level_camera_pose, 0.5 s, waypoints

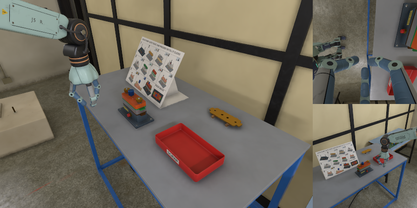R -257 374 621, 0 100 1, 100 0 9, 20, tips 0 -23 144, 13 8 143, -14 8 143. Base. Camera 568, -2 53 85, 100 4 0
R436594405500600501600500509020t500500500i500500500m500500500 B500500500

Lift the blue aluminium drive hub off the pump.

R436593405500600501600499509038t500496502i510505503m490505503 B565538500
